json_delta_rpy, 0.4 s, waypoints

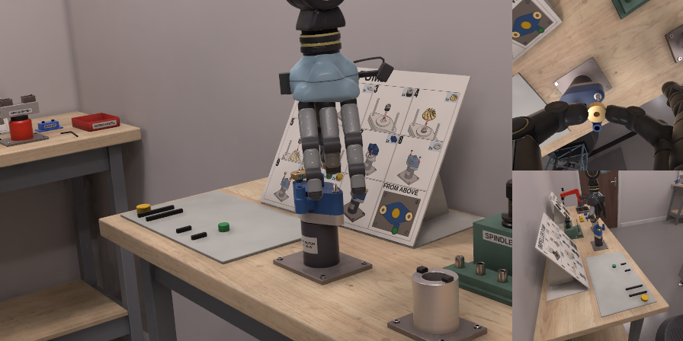R 693 -496 1018, 2 -2 -100, -33 -95 2, 19, tips 0 -23 157, 30 94 176, 0 19 160, -30 95 176. Base. Camera 224 -1652 1334, 28 93 -24, 95 -31 -8

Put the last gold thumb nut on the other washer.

{"arm": {"position": {"x": 0.2, "y": -2.0, "z": -7.4}, "rotation": {"roll": 1.0, "pitch": 0.5, "yaw": -1.3}, "grip": 0.03, "thumb": {"thumb_x": 0.0, "thumb_y": 5.9, "thumb_z": -2.8}, "index": {"index_x": 0.0, "index_y": 0.4, "index_z": -0.2}, "middle": {"middle_x": 0.0, "middle_y": -10.7, "middle_z": -4.9}, "ring": {"ring_x": 0.0, "ring_y": -0.9, "ring_z": -0.1}}, "base": {"forward": 0.1, "left": 0.0, "turn_left": 0.0}}
